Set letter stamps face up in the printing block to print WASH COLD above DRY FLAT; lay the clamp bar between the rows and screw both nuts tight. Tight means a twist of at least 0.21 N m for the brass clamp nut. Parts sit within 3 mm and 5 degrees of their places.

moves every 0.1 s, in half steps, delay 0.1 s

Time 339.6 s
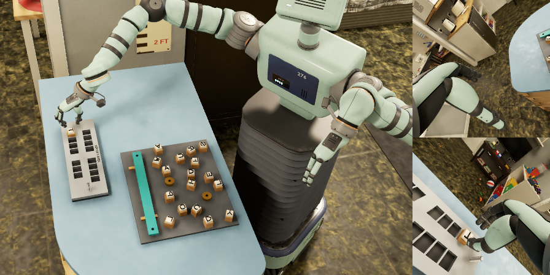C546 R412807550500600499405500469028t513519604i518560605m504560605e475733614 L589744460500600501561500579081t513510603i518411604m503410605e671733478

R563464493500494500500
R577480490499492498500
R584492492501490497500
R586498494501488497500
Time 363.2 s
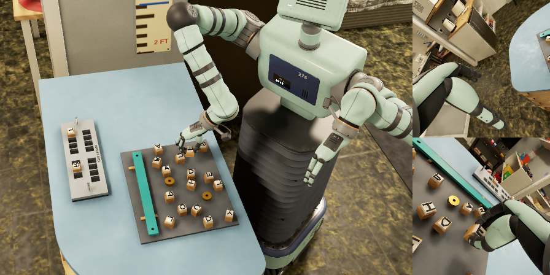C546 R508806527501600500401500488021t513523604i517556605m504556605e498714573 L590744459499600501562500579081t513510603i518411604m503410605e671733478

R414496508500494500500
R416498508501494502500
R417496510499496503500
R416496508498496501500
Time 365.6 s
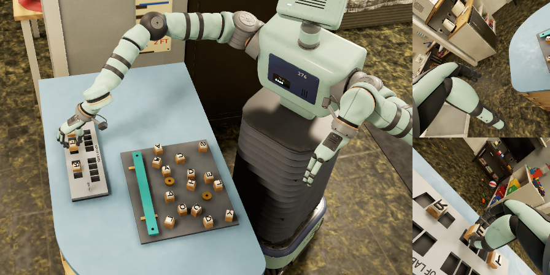C546 R416814532500600500404500470021t513523604i517556605m504556605e477739596 L590744460500600500561500579081t513510603i518411604m503410605e671732478

hold
hold
R503498501
hold
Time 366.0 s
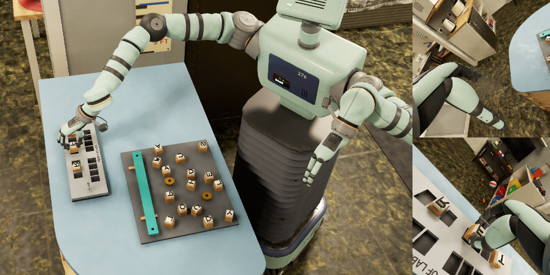C546 R416816532500600500404500470021t513523604i517556605m504556605e476740596 L590744460500600501561500579081t513510603i518411604m503410605e671732478

hold
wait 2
R505494503
hold
hold
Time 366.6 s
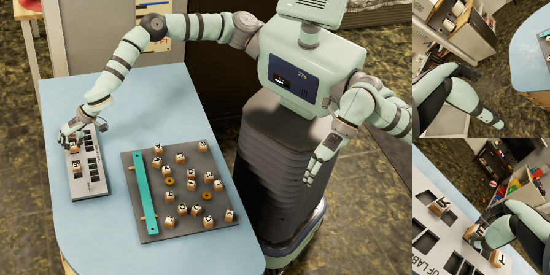C546 R416816532500600500404500471021t513523604i517556605m504556605e476740596 L590744460500600501561500579081t513510603i518411604m503410605e671732478

hold
R501498504
R501500504498498501500
R499502504
R499502504
R501500502500498500500
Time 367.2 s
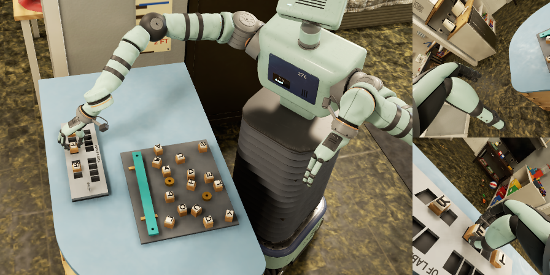C546 R416816532500600499405500470021t513523604i517556605m504556605e476740597 L590744460500600501561500579081t513510603i518411604m503410605e671732478

R501500502i500488497m499492497
hold
hold
hold
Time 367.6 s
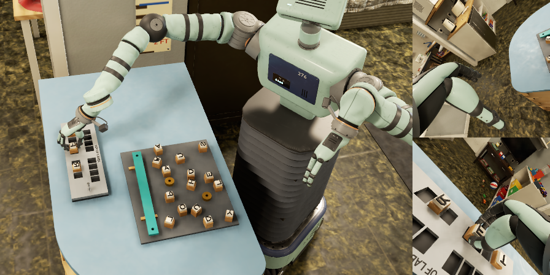C546 R416817532500600499405500469021t513523604i518556605m503556605e476741597 L590744460500600501561500579081t513510603i518411604m503410605e671732478

R503498501
hold
R504498501
R504500499
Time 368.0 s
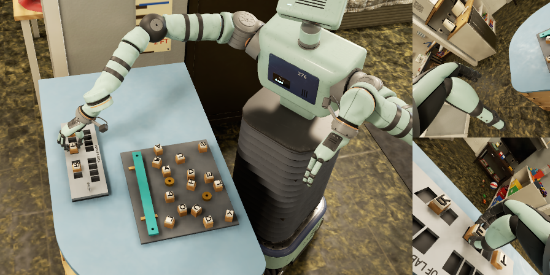C546 R416817532500600499405500469020t513523604i518556605m502556605e476741596 L590744460500600501561500579081t513510603i518411604m503410605e671732478

hold
hold
hold
hold
hold
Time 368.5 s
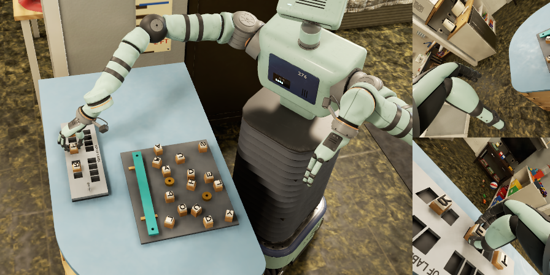C546 R416817532500600499405500469020t513523604i518556605m502556605e476741596 L590744460500600501561500579081t513510603i518411604m503410605e671732478

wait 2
Rt501519494m501494498
hold
R503500501
hold
R501498504
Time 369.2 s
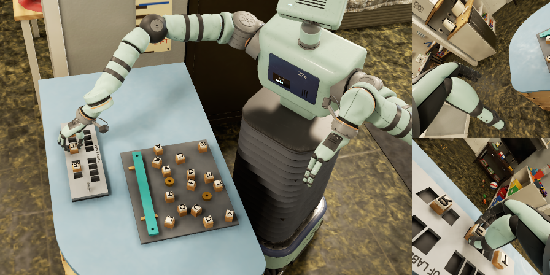C546 R416818532500600499405500469020t513523604i518556605m503556605e476741596 L590744460500600501561500579081t513510603i518411604m503410605e671732478

hold
hold
R503500501
hold
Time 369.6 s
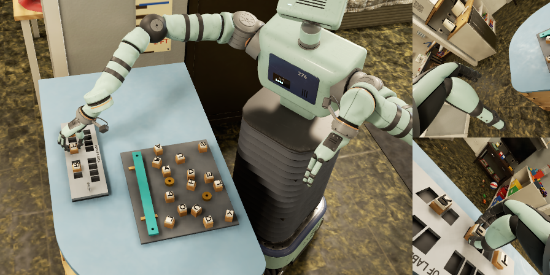C546 R416817532500600499405500469020t513523604i518556605m503556605e476741596 L590744460500600501561500579081t513510603i518411604m503410605e671732478

hold
R501498502
hold
hold
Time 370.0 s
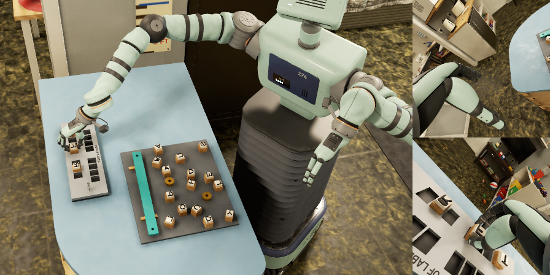C546 R416817532500600499405500469021t513523604i518556605m503556605e476741596 L590744460500600501561500579081t513510603i518411604m503410605e671732478

R501496502
R501494502
R501492504494500500500
R501492504489500497500
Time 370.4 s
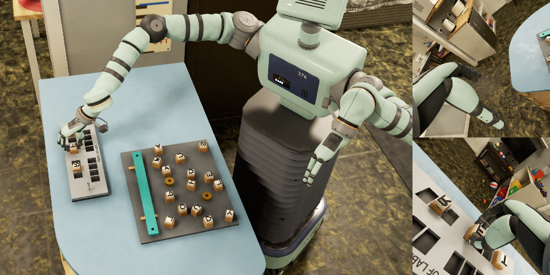C546 R416817532500600499405500469021t513523604i518556605m503556605e476741596 L590744459500600501561500579081t513510603i518411604m503410605e671732478

R501494504488500495500
R502496506489500497500
hold
R503496501497500499500
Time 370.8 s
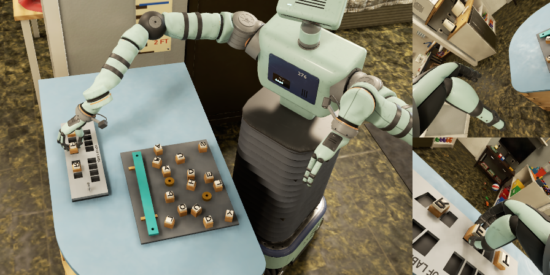C546 R416817532502600490405499469021t513523604i518556605m503556605e475741600 L590744460500600501561500579081t513510603i518411604m503410605e671732478

R503496501
hold
hold
R503496501503498501500
R502498499507498502500
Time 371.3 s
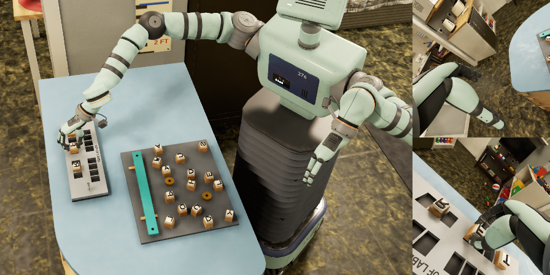C546 R416817532503599490405500469021t513523604i518556605m503556605e475741600 L590744460500600501561500579081t513510603i518411604m503410605e671732478

R502500499509500503500
R504500499508502504500
hold
hold
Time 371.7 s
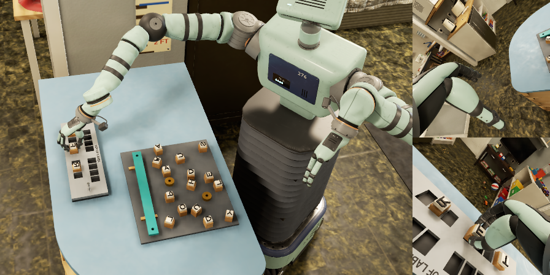C546 R416817532501600496405500469021t513523604i518556605m503556605e476741598 L590744460500600501561500579081t513510603i518411604m503410605e671732478

hold
R503496503
R504498505
hold
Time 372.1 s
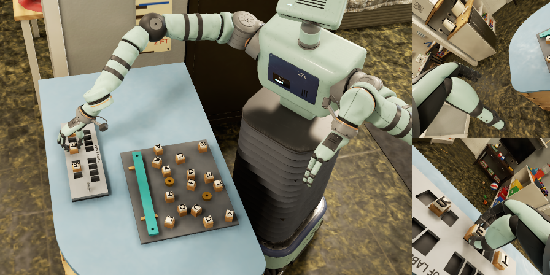C546 R416817532501600496405499469021t513523604i518556605m503556605e476741598 L590744460500600501561500579081t513510603i518411604m503410605e671732478

hold
R503496501
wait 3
R503498503
R503500503
R501500502
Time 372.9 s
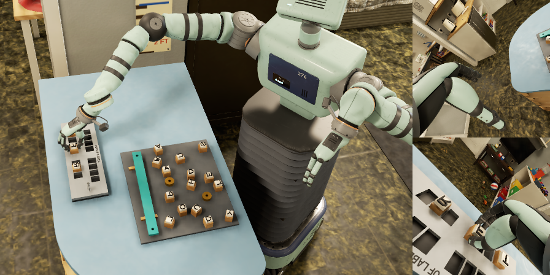C546 R416817532501600496405499469021t513523604i518556605m503556605e476741598 L590744460500600501561500579081t513510603i518411604m503410605e671732478

R503500501
R503500501
hold
R503498501
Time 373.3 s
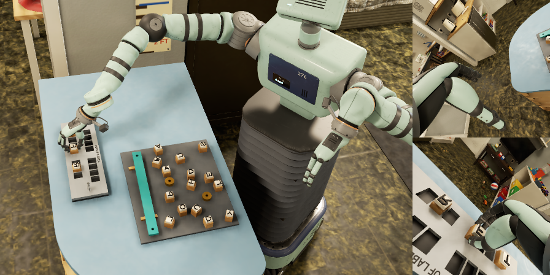C546 R416818532501600496405499469021t513523604i518556605m503556605e476741598 L590744460500600501561500579081t513510603i518411604m503410605e671732478

R503498501
R503500501
hold
hold
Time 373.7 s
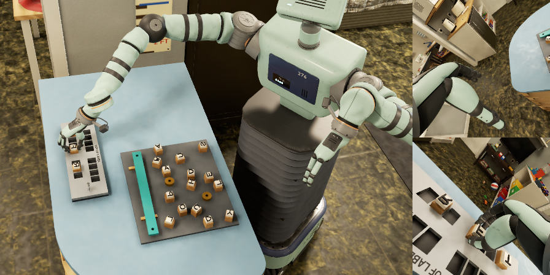C546 R416819532501600496405499469021t513523604i518556605m503556605e476742597 L590744460500600501561500579081t513510603i518411604m503410605e671732478

R503498503
R503500503
R501500502
hold
R503498501
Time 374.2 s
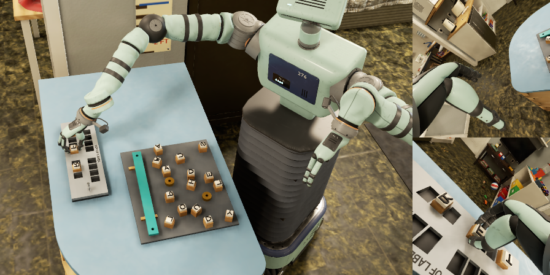C546 R416819532501600496405499469021t512523604i518556605m503556605e476742597 L590744460500600501561500579081t513510603i518411604m503410605e671732478

hold
R503498501
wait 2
Rt501510498i500494499m500497499
Rt501500500i500499500m500499500
Rt500499500i500501500m500501500
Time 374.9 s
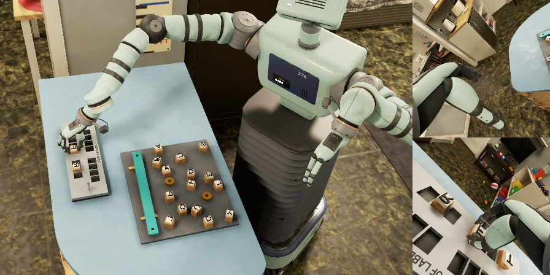C546 R416820532501600496405499469022t512522605i518556605m503557605e476742597 L590744460500600501561500579081t513510603i518411604m503410605e671732478

Rt500499500i500502500m500502500
Rt500499500i500502500m500503500
Rt500498500i500502500
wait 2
R501492504
R501488504
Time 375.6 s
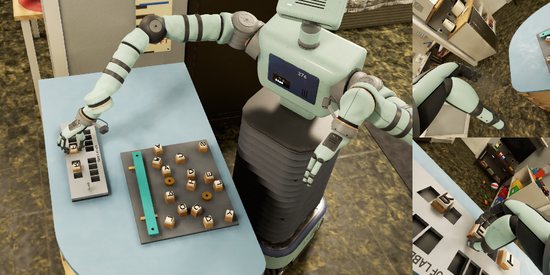C546 R416820532501600496405499469028t512519605i518559605m503560605e476742597 L590744460500600501561500579081t513510603i518411604m503410605e671732478

R503482501
R503474501
R503470503
R503468503
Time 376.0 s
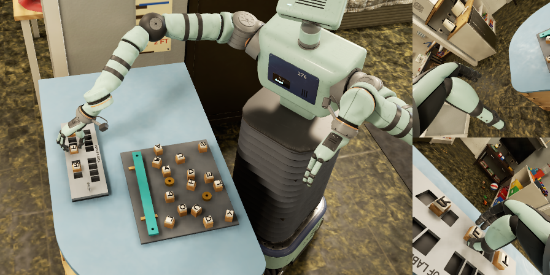C546 R416816532501600496405499469028t512519605i518560605m503560605e476740598 L590744460500600501561500579081t513510603i518411604m503410605e671732478

R501472504
hold
R503494501
hold
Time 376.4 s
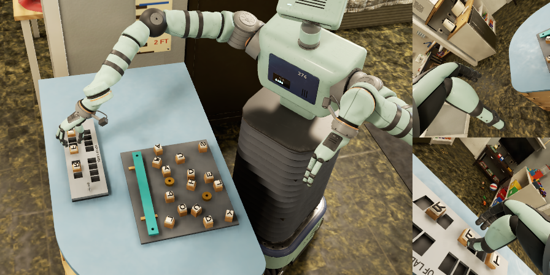C546 R416812532501600496405499469028t512519605i518560605m503560605e476738599 L590744460500600501561500579081t513510603i518411604m503410605e671732478

hold
R509484501
R515468500502498499500
R527456498502494499500
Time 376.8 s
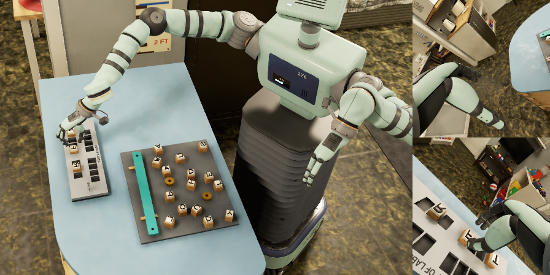C546 R417810532501600496405500469028t512519605i518560605m503560605e476737600 L589744460500600501561500579081t513510603i518411604m503410605e671732478

R542452493503490501500
R560466489503482501500
R575482485500472500500
R582492482500466500500
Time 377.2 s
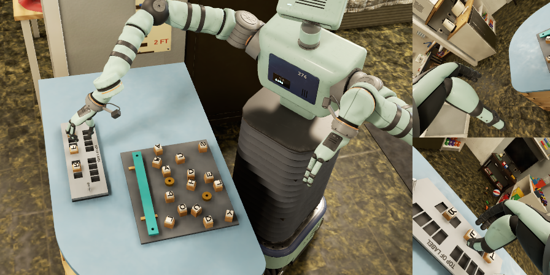C546 R427802529500600497409499458028t512519605i518560605m503560605e477730604 L590744460500600501561500579081t513510603i518411604m503410605e671732478

R587498483502466499500i500501500
R587498483502466499500
R586496481502466499500
R586498481502466499500
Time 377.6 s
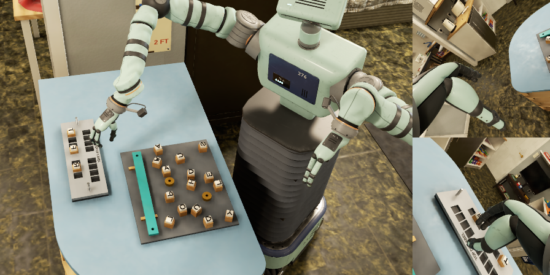C546 R446802525500600498423499436029t512519605i518560605m503560605e477726608 L590744460500600501561500579081t513510603i518411604m503410605e671732478

R587498483501466497500t500499500m500501500
R587498483501464497500e505490490
R586500481500464500500
R584500482500466500500
